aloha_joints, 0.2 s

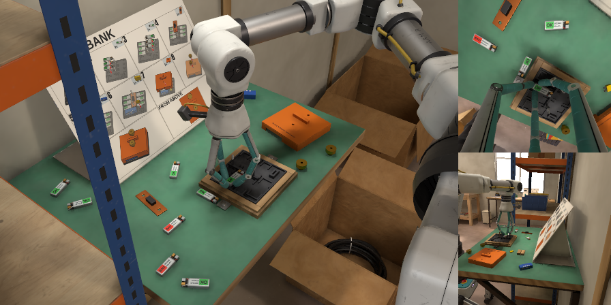R joints 106 51 -97 111 -85 88 -24, 473 -161 882, 0 0 -100, -10 -99 0, 13, tips 0 -7 199, 13 9 200, -14 9 199. Torso joints 258. Camera 94 429 1582, 40 -63 -66, -85 -53 -1
[1.855, 0.892, -1.695, 1.944, -1.482, 1.538, -0.422, 0.08, 0.000, -0.007, 0.199, 0.013, 0.009, 0.200, -0.014, 0.009, 0.199, 0.258]

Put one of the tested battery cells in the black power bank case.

[1.852, 0.893, -1.697, 1.944, -1.484, 1.536, -0.422, 0.10, 0.000, -0.010, 0.199, 0.014, 0.010, 0.200, -0.016, 0.010, 0.199, 0.258]
